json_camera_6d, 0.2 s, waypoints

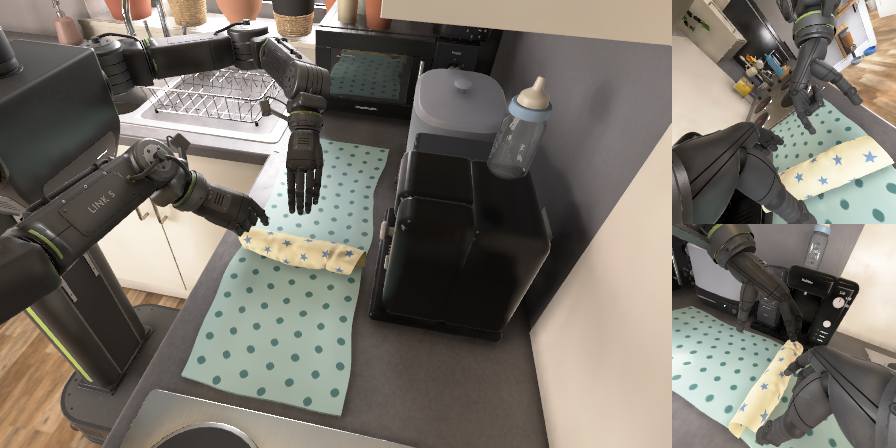R -168 -10 728, 4 36 93, 98 16 -11, 46, tips 12 -1 105, 13 80 106, 6 36 62, -8 34 55, -18 33 50. L -73 -56 750, -5 81 58, -1 -58 81, 81, tips 13 11 103, 18 -89 104, 3 -90 105, -10 -90 102, -23 -86 87. Camera 615, 3 -72 -69
{"right": {"position": [-0.168, -0.010, 0.728], "rotation": [0.192, -0.917, 0.350, 0.981, 0.164, -0.108], "gripper": 0.046, "thumb": [0.012, -0.001, 0.105], "index": [0.013, 0.080, 0.106], "middle": [0.006, 0.036, 0.062], "ring": [-0.008, 0.034, 0.055], "little": [-0.018, 0.033, 0.050]}, "left": {"position": [-0.073, -0.056, 0.750], "rotation": [-0.999, -0.033, -0.038, -0.011, -0.582, 0.813], "gripper": 0.081, "thumb": [0.013, 0.011, 0.103], "index": [0.018, -0.089, 0.104], "middle": [0.003, -0.090, 0.105], "ring": [-0.010, -0.090, 0.102], "little": [-0.023, -0.086, 0.087]}}

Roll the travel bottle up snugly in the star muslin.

{"right": {"position": [-0.175, -0.011, 0.700], "rotation": [0.191, -0.917, 0.351, 0.981, 0.163, -0.108], "gripper": 0.061, "thumb": [0.012, -0.011, 0.103], "index": [0.013, 0.089, 0.104], "middle": [0.005, 0.036, 0.062], "ring": [-0.008, 0.034, 0.055], "little": [-0.018, 0.033, 0.050]}, "left": {"position": [-0.082, -0.084, 0.748], "rotation": [-0.999, -0.036, -0.039, -0.011, -0.583, 0.812], "gripper": 0.081, "thumb": [0.013, 0.011, 0.103], "index": [0.017, -0.089, 0.104], "middle": [0.003, -0.090, 0.105], "ring": [-0.010, -0.090, 0.102], "little": [-0.024, -0.088, 0.086]}}
